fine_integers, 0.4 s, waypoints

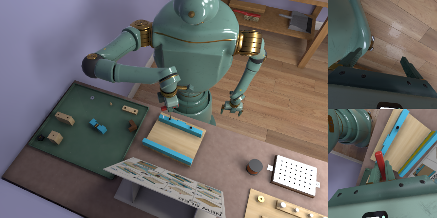R 390 -65 982, -1 1 -100, 91 43 -1, 15. L 21 302 416, 0 0 -100, 0 100 0, 110. Base. Camera 946 33 1871, -52 -12 -85, -17 99 -3
39023,-6532,98212,-16739,-26357,-54,1500,2131,30200,41612,10,-31399,-6,11000,0,0,0

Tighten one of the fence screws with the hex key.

39038,-6354,98195,-2879,-31146,21,0,2129,30200,41596,10,-31402,-8,11000,-1,-3,1
